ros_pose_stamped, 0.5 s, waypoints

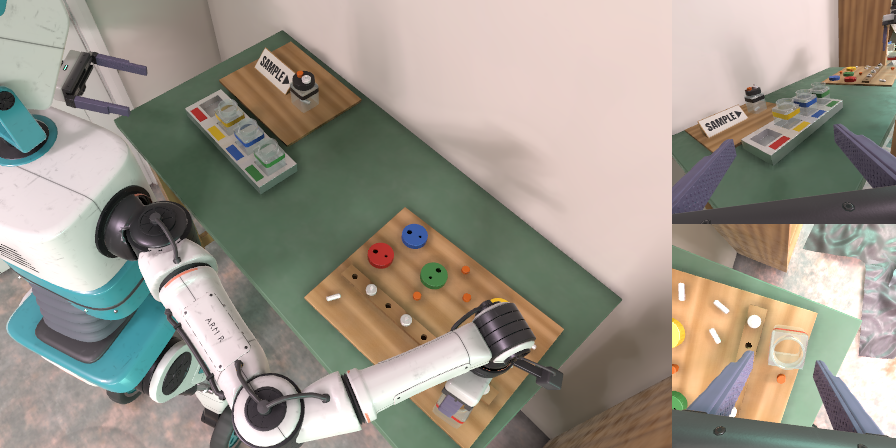R 101 -728 119, 0 1 -100, -98 20 0, 78. L 444 202 118, 33 -92 -21, -94 -33 0, 128. Base. Camera -199 -640 996, 48 23 -84, 43 -90 0
right_pose: {position: {x: 0.1010, y: -0.7275, z: 0.1191}, orientation: {x: -0.633, y: 0.774, z: 0.002, w: 0.003}}
right_gripper: {position: 0.0782}
left_pose: {position: {x: 0.4440, y: 0.2022, z: 0.1185}, orientation: {x: 0.635, y: -0.448, z: 0.514, w: 0.363}}
left_gripper: {position: 0.1280}
base: {forward: 0.0000, left: 0.0000, turn_left: 0.000}

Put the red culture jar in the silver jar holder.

right_pose: {position: {x: 0.0935, y: -0.7400, z: 0.0680}, orientation: {x: -0.636, y: 0.772, z: 0.001, w: 0.000}}
left_pose: {position: {x: 0.4441, y: 0.2023, z: 0.1184}, orientation: {x: 0.635, y: -0.448, z: 0.514, w: 0.363}}
